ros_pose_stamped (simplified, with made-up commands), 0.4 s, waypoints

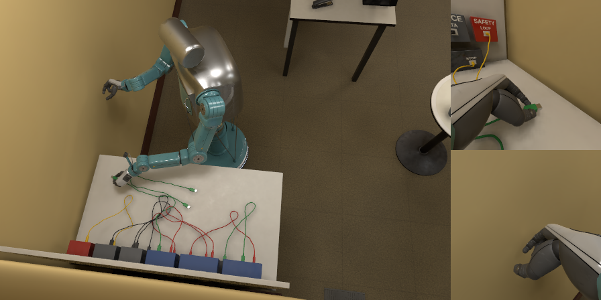R 520 -204 190, 81 14 -57, 17 -98 0, 17, tips 15 25 125, 15 70 125, 6 43 74. L 633 217 44, 49 -51 -71, -72 -69 -1, 2, tips 16 -35 124, 16 -59 125, 6 -44 70. Base. Camera 234 989 1781, -11 -37 -92, -92 39 -4
right_pose: {position: {x: 0.5202, y: -0.2043, z: 0.1904}, orientation: {x: -0.883, y: -0.077, z: -0.461, w: 0.041}}
right_gripper: {position: 0.0168}
right_thumb: {thumb_x: 0.0149, thumb_y: 0.0247, thumb_z: 0.1245}
right_index: {index_x: 0.0153, index_y: 0.0700, index_z: 0.1251}
right_middle: {middle_x: 0.0062, middle_y: 0.0431, middle_z: 0.0737}
left_pose: {position: {x: 0.6329, y: 0.2173, z: 0.0436}, orientation: {x: 0.849, y: -0.365, z: 0.351, w: 0.148}}
left_gripper: {position: 0.0017}
left_thumb: {thumb_x: 0.0163, thumb_y: -0.0346, thumb_z: 0.1238}
left_index: {index_x: 0.0158, index_y: -0.0587, index_z: 0.1250}
left_middle: {middle_x: 0.0064, middle_y: -0.0438, middle_z: 0.0700}
base: {forward: 0.0000, left: 0.0000, turn_left: 0.000}

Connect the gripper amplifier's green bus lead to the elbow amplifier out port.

right_pose: {position: {x: 0.5197, y: -0.2042, z: 0.1906}, orientation: {x: -0.883, y: -0.077, z: -0.461, w: 0.041}}
right_gripper: {position: 0.0167}
right_thumb: {thumb_x: 0.0151, thumb_y: 0.0250, thumb_z: 0.1241}
right_index: {index_x: 0.0152, index_y: 0.0704, index_z: 0.1253}
right_middle: {middle_x: 0.0061, middle_y: 0.0433, middle_z: 0.0739}
left_pose: {position: {x: 0.5784, y: 0.2921, z: 0.1016}, orientation: {x: 0.896, y: -0.231, z: 0.366, w: 0.094}}
left_gripper: {position: 0.0000}
left_thumb: {thumb_x: 0.0182, thumb_y: -0.0594, thumb_z: 0.1138}
left_index: {index_x: 0.0204, index_y: -0.0333, index_z: 0.1134}
left_middle: {middle_x: 0.0065, middle_y: -0.0438, middle_z: 0.0653}
base: {forward: -0.0001, left: 0.0000, turn_left: 0.000}
